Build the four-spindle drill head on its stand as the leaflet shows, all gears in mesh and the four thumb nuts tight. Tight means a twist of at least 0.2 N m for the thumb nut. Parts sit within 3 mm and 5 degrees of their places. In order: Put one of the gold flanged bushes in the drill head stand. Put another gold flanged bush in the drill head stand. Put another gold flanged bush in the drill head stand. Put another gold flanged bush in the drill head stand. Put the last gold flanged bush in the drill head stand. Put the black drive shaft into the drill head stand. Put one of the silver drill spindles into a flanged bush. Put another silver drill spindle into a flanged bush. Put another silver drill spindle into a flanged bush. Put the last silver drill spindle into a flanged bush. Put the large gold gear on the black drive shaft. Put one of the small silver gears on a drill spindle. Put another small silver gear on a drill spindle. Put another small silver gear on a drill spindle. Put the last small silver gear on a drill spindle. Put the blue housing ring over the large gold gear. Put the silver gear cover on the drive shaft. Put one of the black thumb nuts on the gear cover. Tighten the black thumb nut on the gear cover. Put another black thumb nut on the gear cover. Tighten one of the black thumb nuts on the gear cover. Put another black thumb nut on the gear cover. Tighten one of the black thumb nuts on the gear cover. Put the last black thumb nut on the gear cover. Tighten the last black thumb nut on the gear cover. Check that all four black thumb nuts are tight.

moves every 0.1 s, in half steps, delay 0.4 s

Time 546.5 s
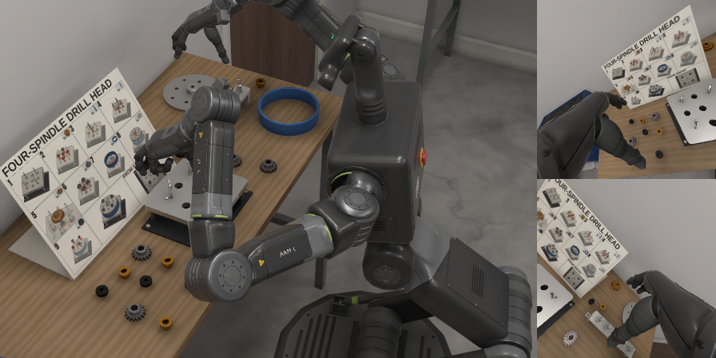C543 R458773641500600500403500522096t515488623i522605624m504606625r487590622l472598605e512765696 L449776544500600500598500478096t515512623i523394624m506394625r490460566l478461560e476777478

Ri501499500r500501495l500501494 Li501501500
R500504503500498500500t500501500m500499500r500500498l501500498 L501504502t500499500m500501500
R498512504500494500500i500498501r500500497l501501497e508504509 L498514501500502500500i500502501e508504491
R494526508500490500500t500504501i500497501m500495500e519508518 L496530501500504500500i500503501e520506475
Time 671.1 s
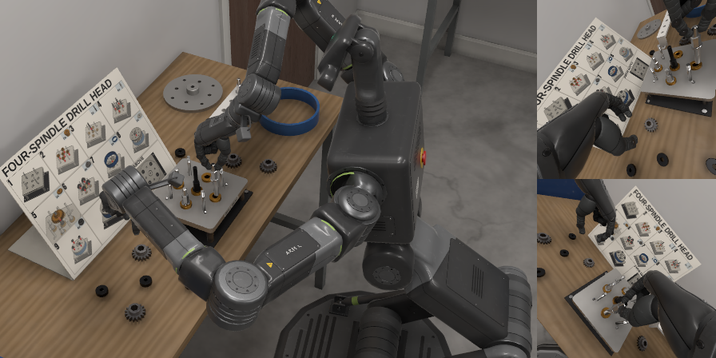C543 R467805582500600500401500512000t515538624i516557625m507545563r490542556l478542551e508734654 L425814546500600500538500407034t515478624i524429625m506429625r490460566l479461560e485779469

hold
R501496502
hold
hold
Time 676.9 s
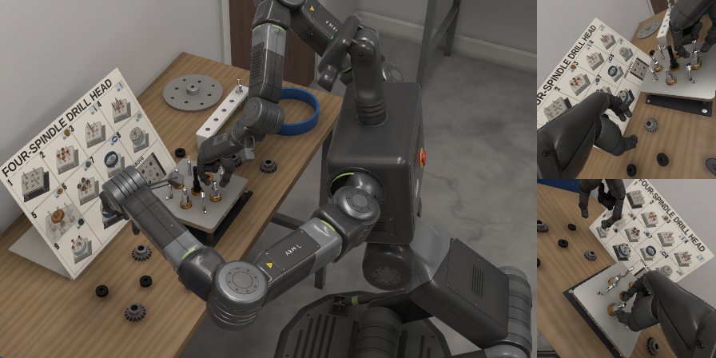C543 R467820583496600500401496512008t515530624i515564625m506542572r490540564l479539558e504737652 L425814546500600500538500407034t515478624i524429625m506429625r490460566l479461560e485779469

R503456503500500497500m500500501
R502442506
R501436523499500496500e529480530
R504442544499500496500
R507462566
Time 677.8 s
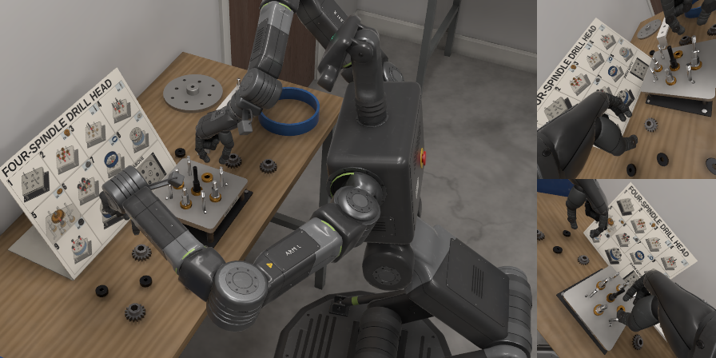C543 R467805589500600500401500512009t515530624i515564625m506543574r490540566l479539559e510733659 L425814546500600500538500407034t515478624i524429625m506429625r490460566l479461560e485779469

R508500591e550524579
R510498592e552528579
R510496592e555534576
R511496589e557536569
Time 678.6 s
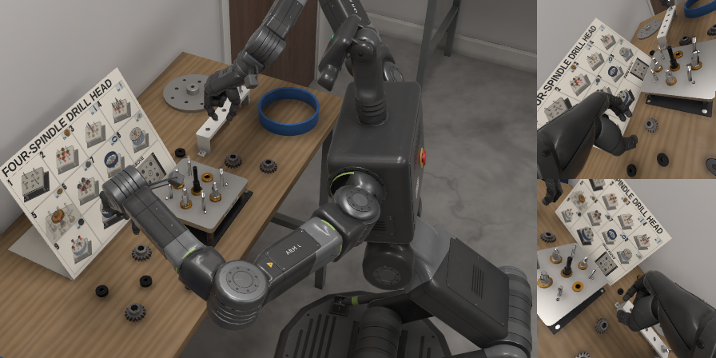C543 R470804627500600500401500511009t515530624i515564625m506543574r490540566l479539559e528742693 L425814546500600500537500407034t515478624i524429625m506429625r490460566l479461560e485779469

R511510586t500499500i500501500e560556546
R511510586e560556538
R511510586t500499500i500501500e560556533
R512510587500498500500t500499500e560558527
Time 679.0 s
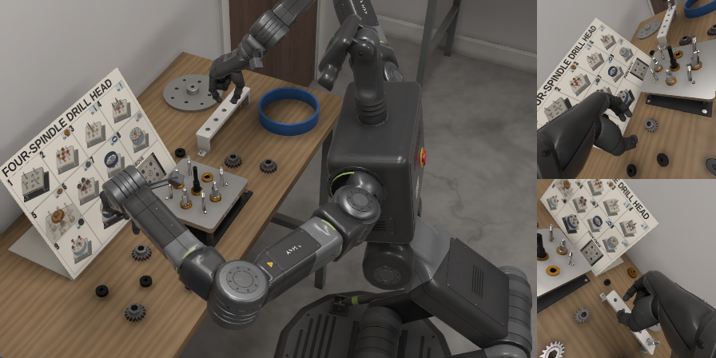C543 R471806645499600500400499510010t515529624i515565625m506543574r490540566l479539559e541752706 L425814546500600500538500407034t515478624i524429625m506429625r490460566l479461560e485779469

R511508589t500499500i500502500
R511508586
R509512584t500499500
R510522579
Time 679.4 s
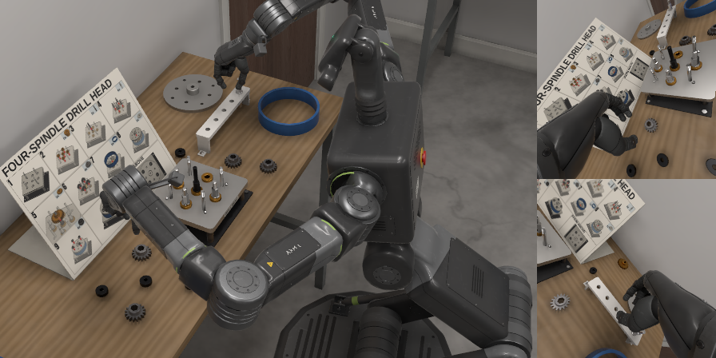C543 R473808663500600500400500509011t515528624i515565625m506543574r490540566l479539559e554764714 L425814546500600500538500407034t515478624i524429625m506429625r490460566l479461560e485779469

R509534569
R507546542
R504552517
R503544503
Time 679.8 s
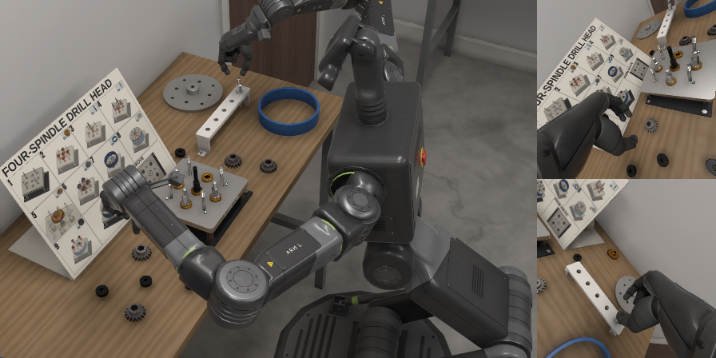C543 R475811681500600500400500509013t515527624i515567625m506543574r490540566l479539559e565776719 L425814547500600500538500407034t515478624i524429625m506429625r490460566l479461560e485779469

R502530499
R502514499
hold
hold
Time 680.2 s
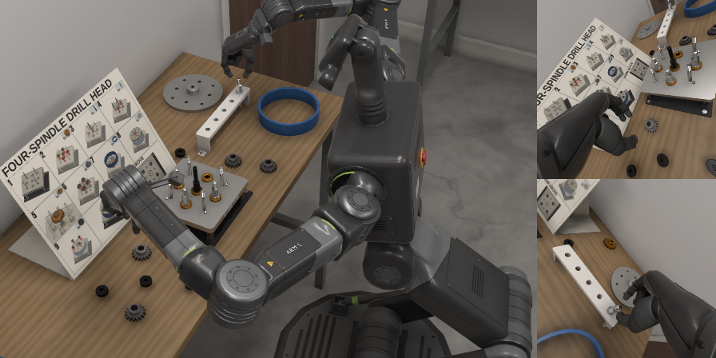C543 R476821689500600500400500509013t515527624i515567625m506543574r490540566l479539559e571784719 L425814547500600500538500407034t515478624i524429625m506429625r490460566l479461560e485779469

hold
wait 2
R502498496
hold
hold
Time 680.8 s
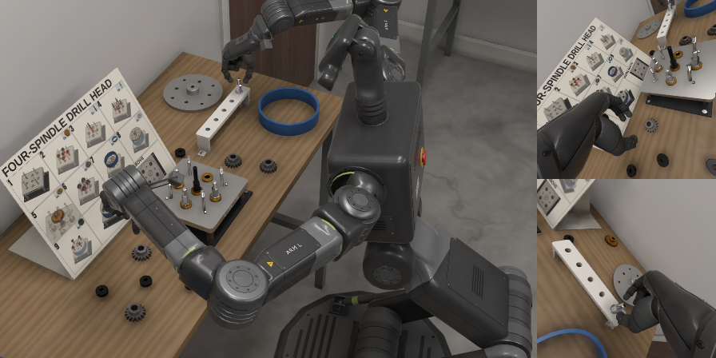C543 R476824689500600500400500509013t515527624i515567625m506543574r490540566l479539559e572786719 L425814547500600500538500407034t515478624i524429625m506429625r490460566l479461560e485779469

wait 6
R503498497
hold
hold
Rt500503500i499498500
Rt500505500i500495500
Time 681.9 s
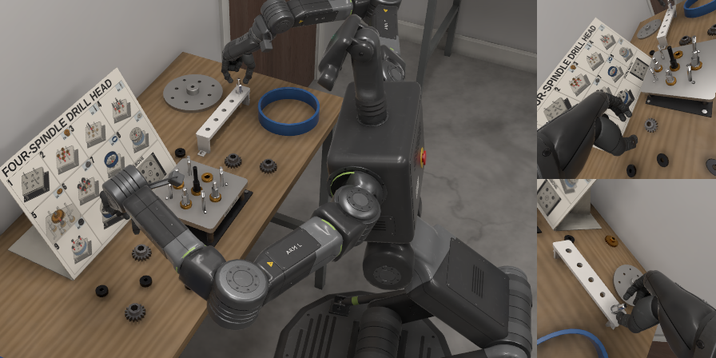C543 R476824689500600500400500509013t515527624i515567625m506543574r490540566l479539559e572786719 L425814547500600500538500407034t515478624i524429625m506429625r490460566l479461560e485779469

hold
Rt500504500i500495500
Rt500504500i500495500
Rt500504500i500495500
Rt500504500i501494500
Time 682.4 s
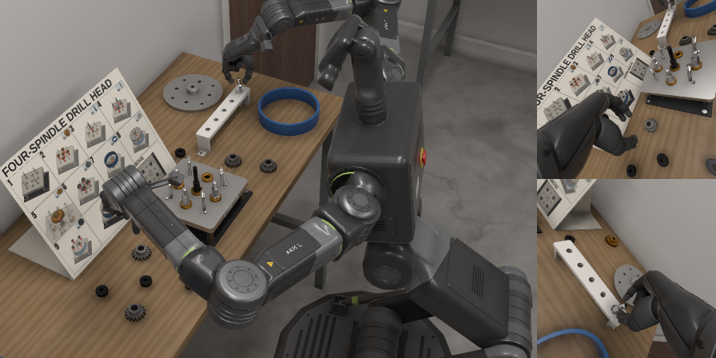C543 R476824689500600500400500509009t515530624i515564626m506543574r490540566l479539559e572786719 L425814547500600500538500407034t515478624i524429625m506429625r490460566l479461560e485779469

Rt500504500i501494500
Rt500501500i500497500
Rt501505498i501495498m500500499
Rt501510496i501492496m500500497r500500498l500501498
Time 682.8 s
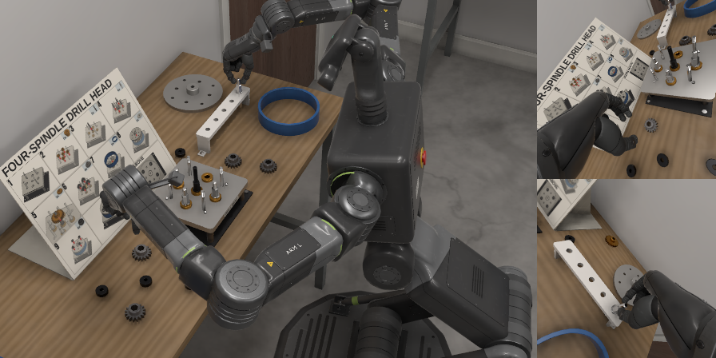C543 R476824689500600500400500509001t515534624i516558626m506543574r490540566l479539559e572786719 L425814547500600500538500407034t515478624i524429625m506429625r490460566l479461560e485779469

Rt501513496i502489496r500500497l501500497
Rm500500497l501501497
Rt501511497i502489496m500500497r500500497l501501497
Rm500500497r500500497
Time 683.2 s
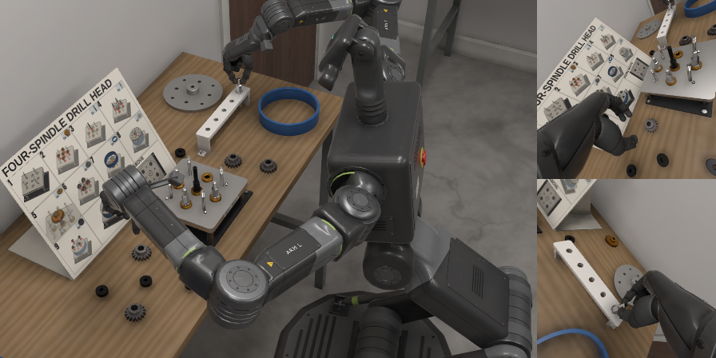C543 R476824689500600500400500509000t515535624i516556626m506543574r490540566l479539559e572786719 L425814547500600500538500407034t515478624i524429625m506429625r490460566l479461560e485779469

Rm500500497l500500498
Rm500500497r500500497l500500498
hold
R504488499m500500497r500501497l500500498
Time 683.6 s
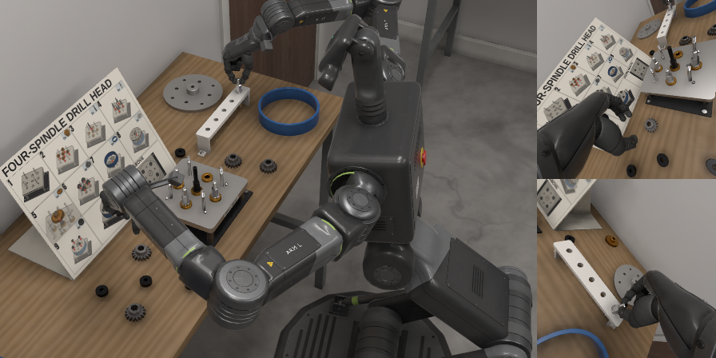C543 R476824689500600500400500509000t515536624i516556626m506543570r490540562l479540556e572786719 L425814547500600500538500407034t515478624i524429625m506429625r490460566l479461560e485779469

R504474499
R503456500
R503438500m500501498r500501499l500501499
R502422499
R500412497
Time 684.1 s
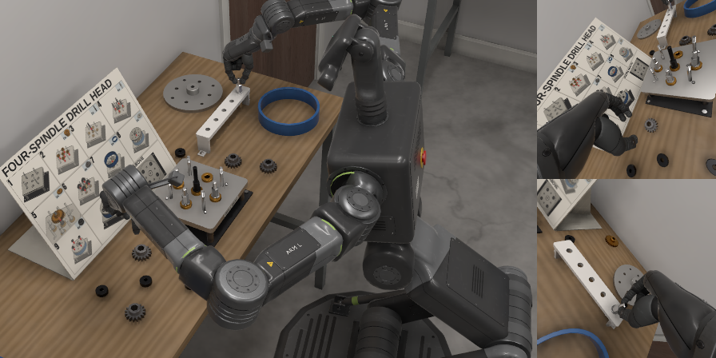C543 R476824689500600500400500509000t515536624i516556625m506544566r490540559l479540553e572786719 L425814547500600500538500407034t515478624i524429625m506429625r490460566l479461560e485779469

R500412487502498499500r499501499l500501499e480456496
R498416470502496499500e474452494
R493434446500494500500e462456493
R488460425500492500500e457458490
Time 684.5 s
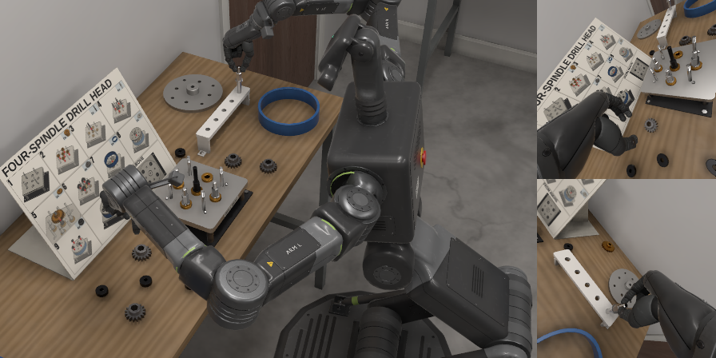C543 R476812689499600500400499509000t515536624i516556625m507545564r490541557l478541552e571783719 L425814547500600500538500407034t515478624i524429625m506429625r490460566l479461560e485779469

R488472415500490500500
R489478411500490500500
R489478411500490500500
R491478410500490500500
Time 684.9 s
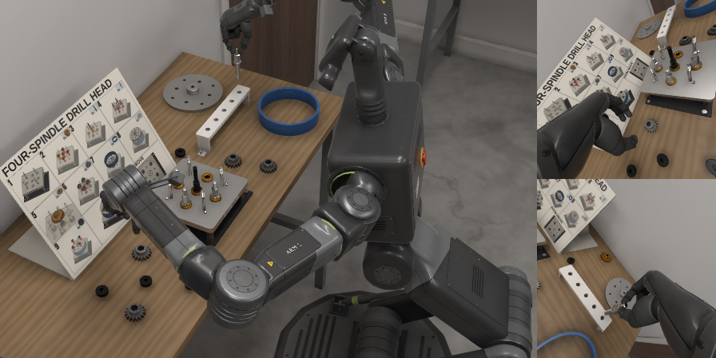C543 R475796683500600501400500506000t515536624i516556625m507545563r490542556l478542551e565774718 L425814547500600500538500407034t515478624i524429625m506429625r490460566l479461560e485779469

R489478411498490501500e452448472
R488478410497488500500e453448467
R488482410499490498500e450450464
R488486413500490500500e448458461
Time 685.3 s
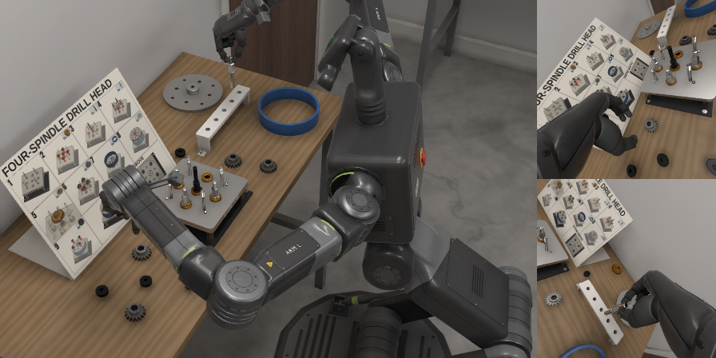C543 R473792665500600501400500499000t515536624i516555625m507545563r490542556l478542551e555764715 L425814547500600500537500407034t515478624i524429625m506429625r490460566l479461560e485779469

R486488414500490503500e449458459
R486494414498492501500e448464455
R485498415498492501500e447466451
R483500417500492500500t502511496r500501500e447470448
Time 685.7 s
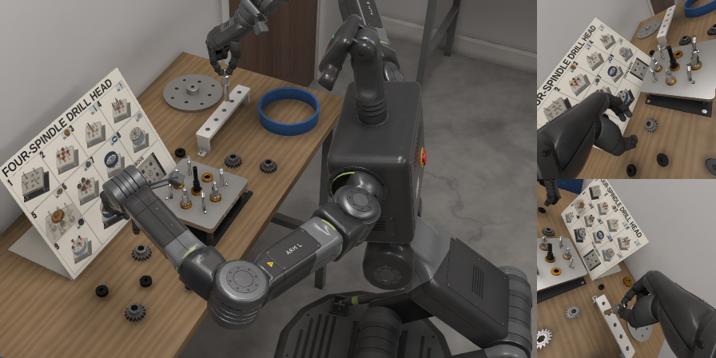C543 R470788646501600501400501491000t515536624i516555625m507545563r490542556l478542551e544753708 L425814546500600500538500407034t515478624i524429625m506429625r490460566l479461560e485779469

R484496414498490501500e449470444
R487502411500490500500e449474441
R486504414498490501500e451478440
R486510420498492501500
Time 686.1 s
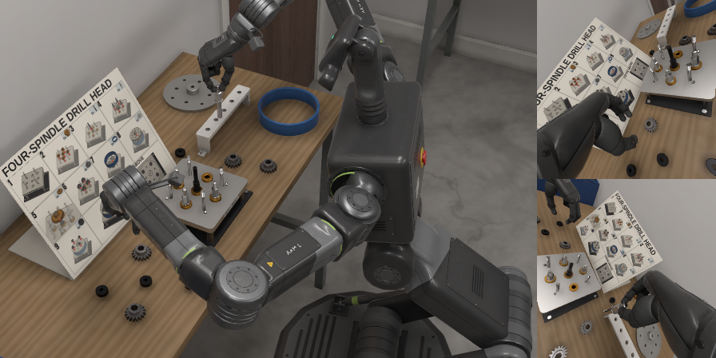C543 R466787628500600501401500485000t515536624i516555625m507545563r490542556l478542551e533745698 L425814546500600500538500407034t515478624i524429625m506429625r490460566l479461560e485779469

R489534438498494501500
R493562461
R498572486
R503564497e482514494
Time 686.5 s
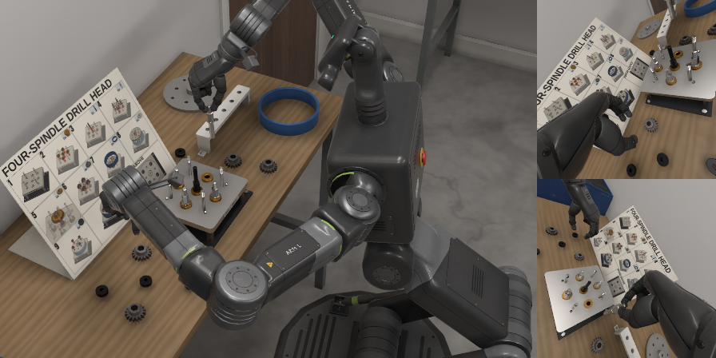C543 R463787609500600501402500478000t515536624i516555625m507545563r490543556l478542551e522739686 L425814546500600500538500407034t515478624i524429625m506429625r490460566l479461560e485779469

R506544500
R506530500
R503514500
hold
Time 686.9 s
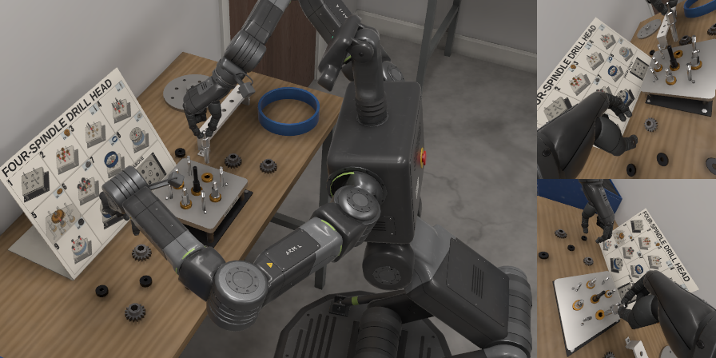C543 R460799599500600501403500476000t515536624i516555625m507545563r490543556l478542551e514741679 L425814546500600500538500407034t515478624i524429625m506429625r490460566l479461560e485779469

hold
hold
hold
hold
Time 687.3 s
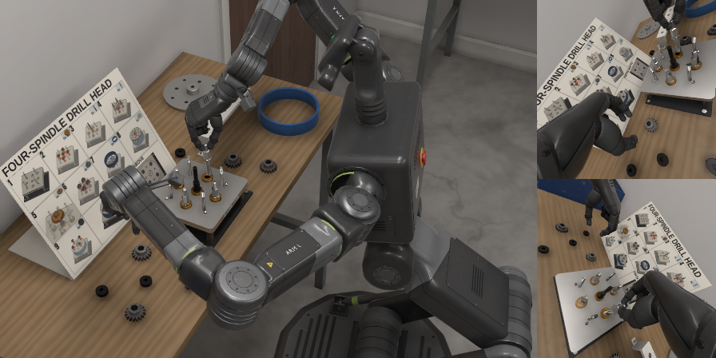C543 R461806599500600500403500476000t515536624i516555625m507545563r490543556l478542551e513742679 L425814546500600500537500407034t515478624i524429625m506429625r490460566l479461560e485779469

R501496504
hold
hold
R504498502
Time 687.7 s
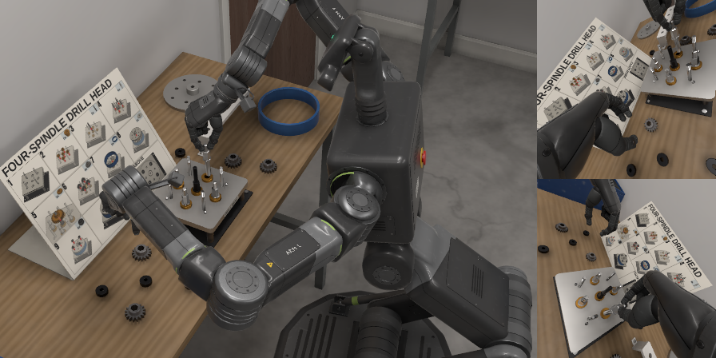C543 R461806599500600500403500476000t515536624i516555625m507545563r490543556l478542551e512742679 L425814546500600500538500407034t515478624i524429625m506429625r490460566l479461560e485779469

hold
hold
hold
hold
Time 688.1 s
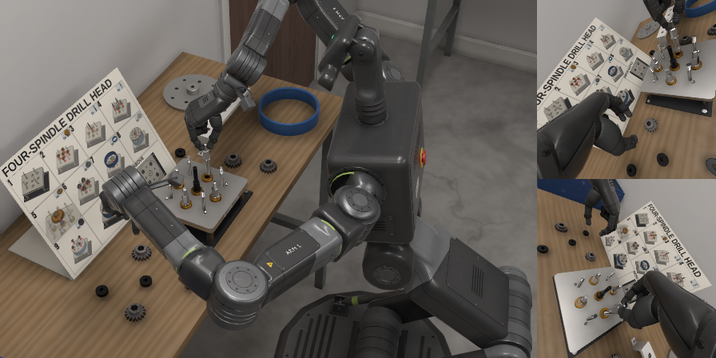C543 R461806600500600500403500476000t515536624i516555625m507545563r490543556l478542551e513743679 L425814546500600500538500407034t515478624i524429625m506429625r490460566l479461560e485779469

hold
hold
hold
R501498502
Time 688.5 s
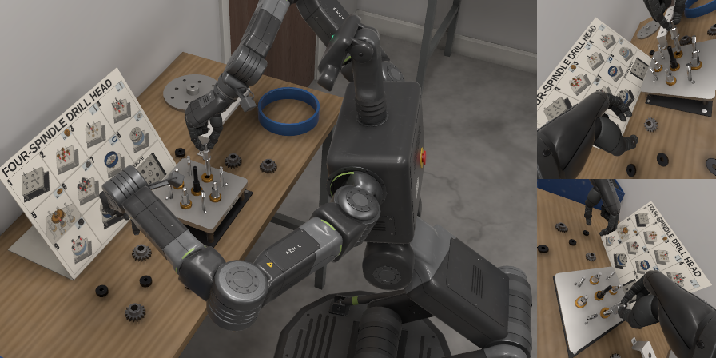C543 R461806600500600500403500476000t515536624i516555625m507545563r490543556l478542551e513743679 L425814546500600500537500407034t515478624i524429625m506429625r490460566l479461560e485779469

R501498504500500503500
R501498504500500506500
R503498503
R501500502
R501504502
R501506502t503511497
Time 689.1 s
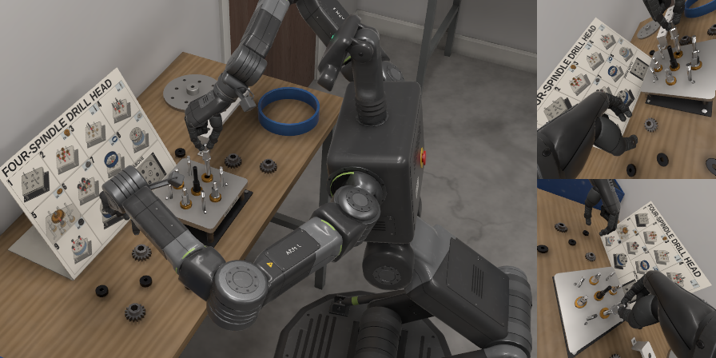C543 R461806600499600500403499476000t515536624i516555625m507545563r490543556l478542551e513743679 L425814546500600500538500407034t515478624i524429625m506429625r490460566l479461560e485779469

R501506502
R504504502
R504504502
R504506502
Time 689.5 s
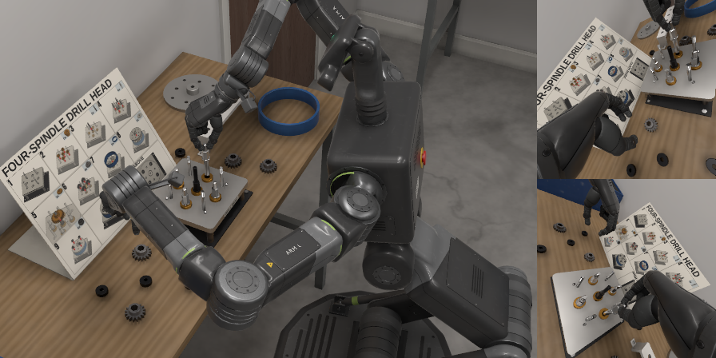C543 R460807600497600500403497476000t515536624i516555625m507545563r490543556l478542551e513743680 L425814546500600500538500407034t515478624i524429625m506429625r490460566l479461560e485779469

R503508503
R503510503
R501510502
R503510500
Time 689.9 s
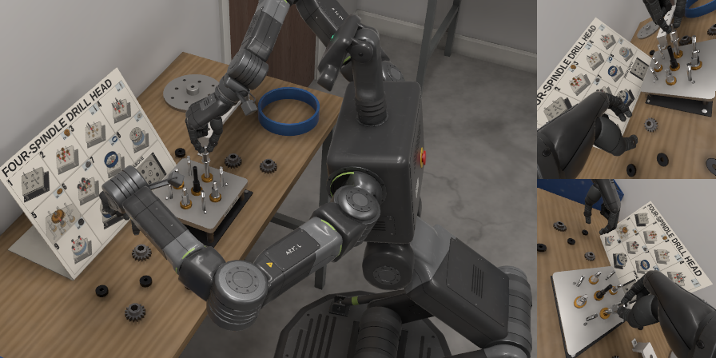C543 R460808600497600500403497476000t516536624i516555625m507545563r490543556l478542551e512743680 L425814546500600500538500407034t515478624i524429625m506429625r490460566l479461560e485779469

R503510500
R503510500
R504510502
R504508502
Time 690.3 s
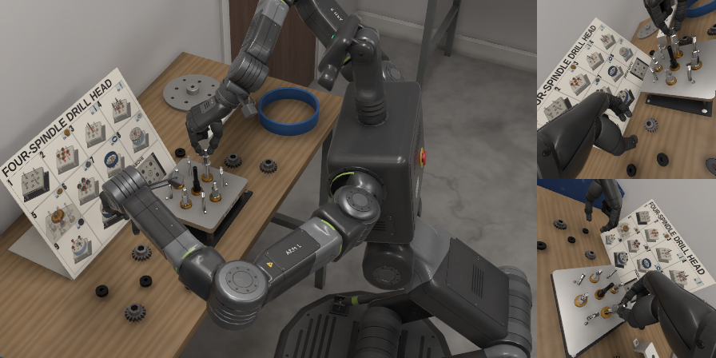C543 R460811600497600500403497476000t517536624i516555625m507545563r490543556l478542551e511744680 L425814546500600500538500407034t515478624i524429625m506429625r490460566l479461560e485779469

R503508503
R503510503
R503510503t500511496i501490496
R501508502
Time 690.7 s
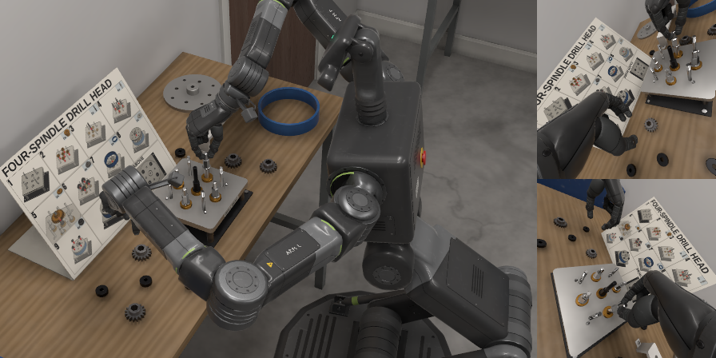C543 R460813600497600500403497476000t517536624i516555625m507545563r490543556l478542551e510745679 L425814546500600500538500407034t515478624i524429625m506429625r490460566l479461560e485779469

R501508502e497500497
R503508500e497500497
R503508500e497502497
R501510502e496504498
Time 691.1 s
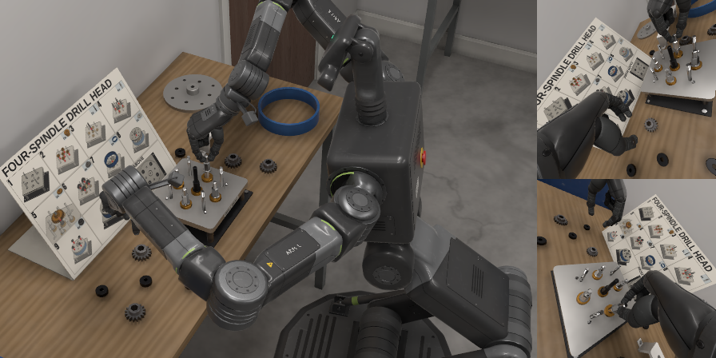C543 R461816600497600500403497476000t516536624i516555625m507545563r490543556l478542551e510747680 L425814546500600500538500407034t515478624i524429625m506429625r490460566l479461560e485779469

R501508502
R501504502
hold
hold
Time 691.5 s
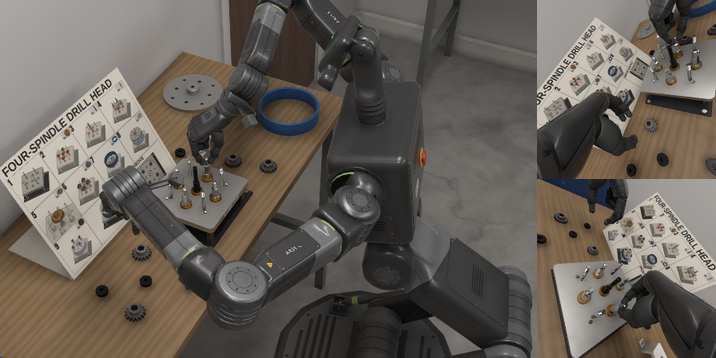C543 R461818600497600500403497476000t516536624i516556625m507545563r490543556l478542551e509747679 L425814546500600500538500407034t515478624i524429625m506429625r490460566l479461560e485779469

hold
hold
R504500502t501508498i501492498
Rt500503499i500497499
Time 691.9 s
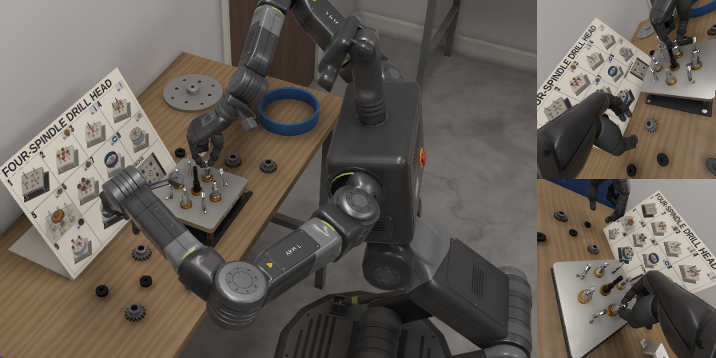C543 R460820600497600500403497476000t516536624i516556625m507545563r490543556l478542551e508747679 L425814546500600500538500407034t515478624i524429625m506429625r490460566l479461560e485779469

Rt500499500i500501500
Rt500499500
Rt500498500i500502500
Rt500498500i500502500
Rt500496500i499506500m500500502r500499501l500499501
R501498502m500499505r500499504
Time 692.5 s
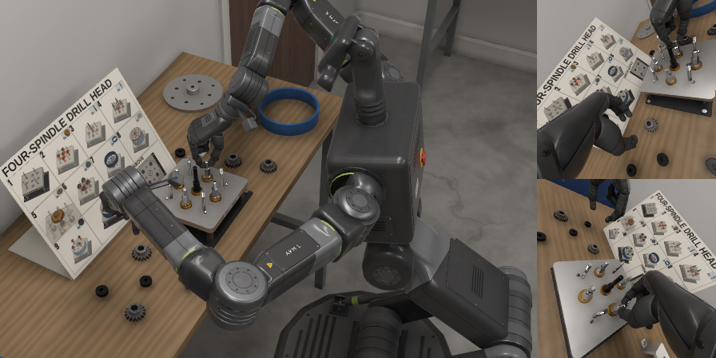C543 R460820600497600500403497476001t515535624i516557626m507545563r490543556l478542551e508748679 L425814546500600500538500407034t515478624i524429625m506429625r490460566l479461560e485779469

Rm500499504l501498505
Rm500498505r500499507l501499503
Rm500498504l501499506
Rm500499504r500499505
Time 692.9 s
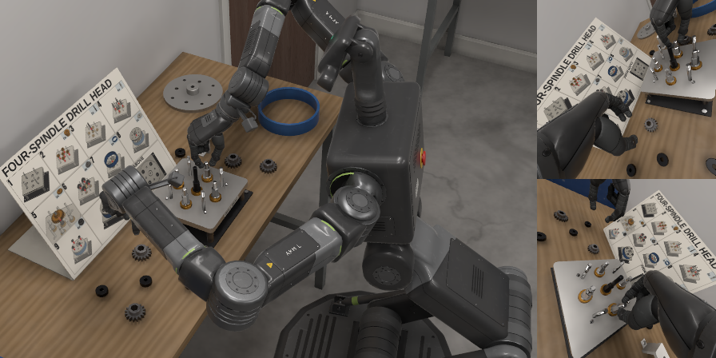C543 R460820600497600500403497476005t515532624i516560626m507545564r490542556l478542551e508748679 L425814546500600500538500407034t515478624i524429625m506429625r490460566l479461560e485779469

Rr500500502l500499504
Rm500501502r500500501l500500502
Rr500500501l500500501
R501496502m500501502
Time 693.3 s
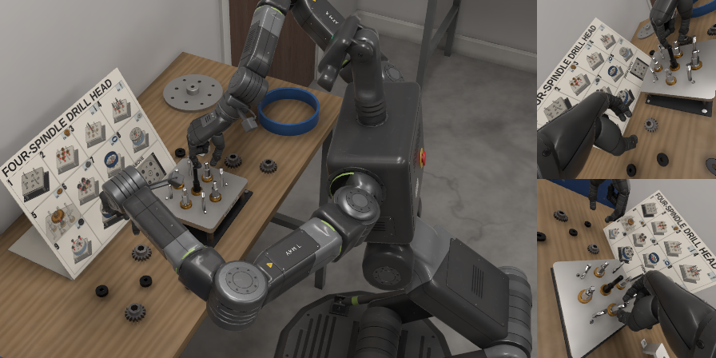C543 R460820600497600500403497476008t515530624i515564626m507542570r490541563l479540556e508748679 L425814546500600500538500407034t515478624i524429625m506429625r490460566l479461560e485779469

R503486503
R504474502
R503458503499498498500
R500446506
R494440524500500497500
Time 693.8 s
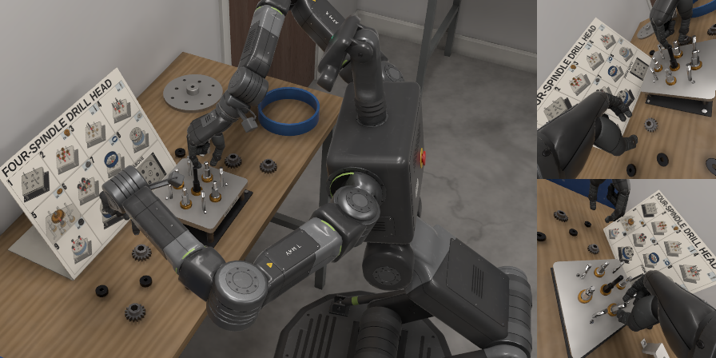C543 R460820600497600500403497476008t515530624i515564626m507543573r490540566l479539559e508748679 L425814546500600500538500407034t515478624i524429625m506429625r490460566l479461560e485779469

R488446545500502497500
R482466565
R477484578500502500500e532516549
R478496585500504500500e532522549
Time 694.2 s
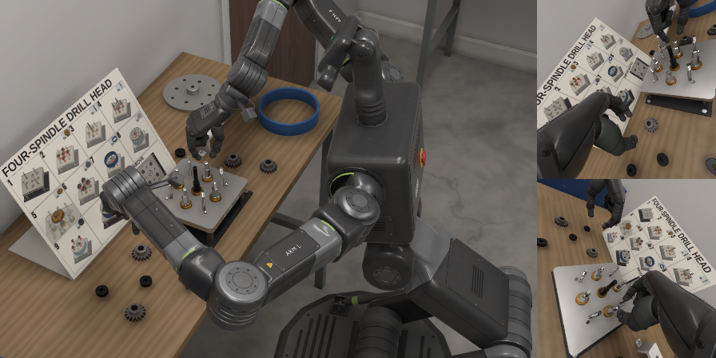C543 R460812601498600500403498475008t515530624i515564626m507543574r490540566l479539559e511745680 L425814546500600500537500407034t515478624i524429625m506429625r490460566l479461560e485779469

R478498585e533526548
R477500586500502500500e531530545
R475496585500502500500
R475496585500504500500
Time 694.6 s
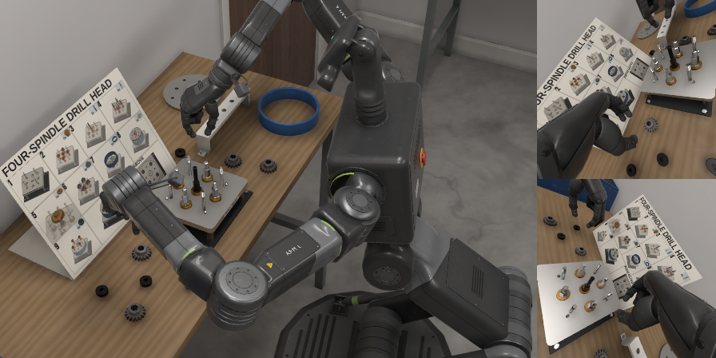C543 R456805613499600500403499476008t515530624i515564626m507543574r490540566l479539559e518747689 L425814546500600500538500407034t515478624i524429625m506429625r490460566l479461560e485779469

R474500586
R466508583
R458518576500502500500
R451528563500504500500e491522505
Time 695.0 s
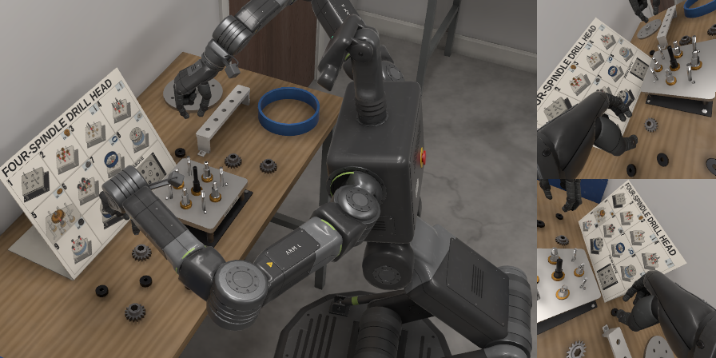C543 R451805630500600500402499478008t515530624i515564626m507543574r490540566l479539559e525752698 L425814546500600500538500407034t515478624i524429625m506429625r490460566l479461560e485779469

R444534554e480520499
R437540544501502502500e469522492
R435542538501502502500e463524487
R438548535501504502500e461528486
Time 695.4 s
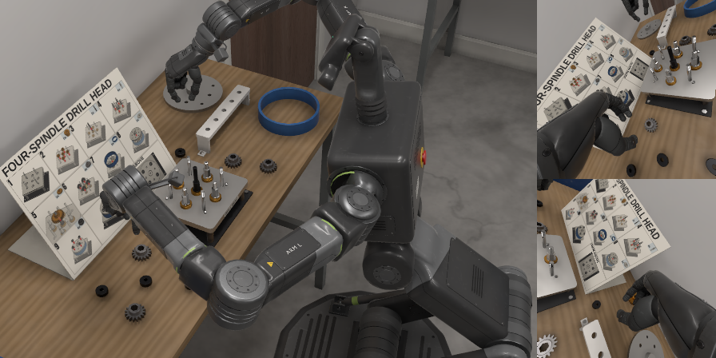C543 R444807647500600499402500480008t515530624i515564626m507543574r490540566l479539559e528759704 L425814546500600500538500407034t515478624i524429625m506429625r490460566l479461560e485779469

R438542535e460528484
R445538534e464526483
R454530529500502503500
R469526519
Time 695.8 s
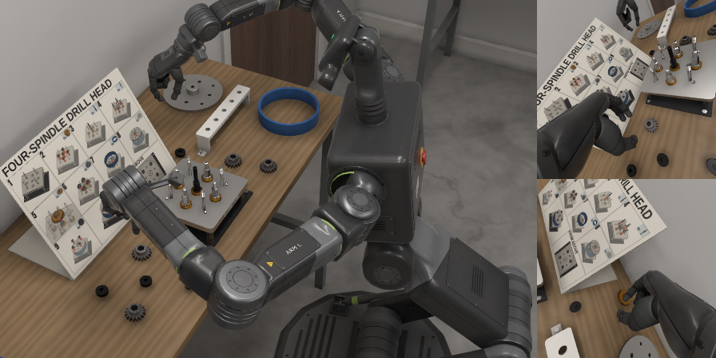C543 R431815657500600500402500481008t515530624i515564626m507543574r490540566l479539560e522764703 L425814546500600500538500407034t515478624i524429625m506429625r490460566l479461560e485779469

R478510511
R491504505
hold
hold
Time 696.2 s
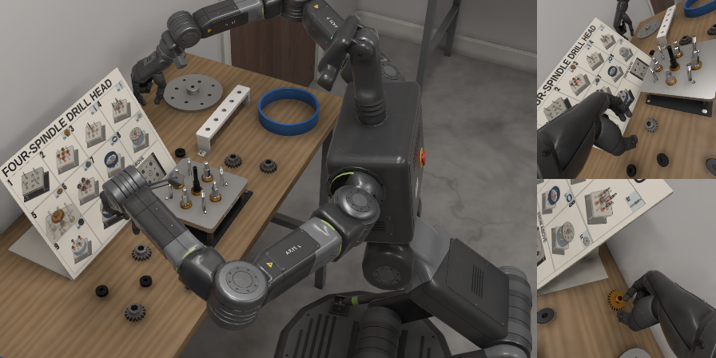C543 R419824664500600500401500483008t515530624i515564626m507543574r490540566l479539560e515769700 L425814546501600500538500407034t515478624i524429625m506429625r490460566l479461560e485780469

hold
Rt500498500i500502500m499500501
Rt499490502i500512502m499501510
Rt499475502i503527502m498514535
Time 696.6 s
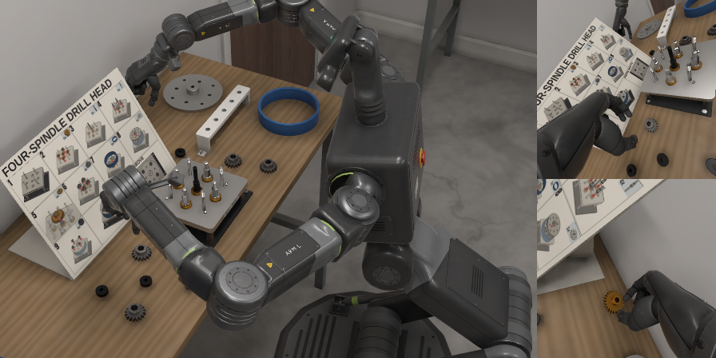C543 R416826666499600500401499483008t515530624i515564626m507543574r490540566l479539560e513771698 L425814546500600500538500407034t515478624i524429625m506429625r490460566l479461560e485779469

Rt500467500i507535499m499537547
Rt501468497i506528497m498557538
Ri506516496m502544516
Rm502527502
Rt500497499m502512499
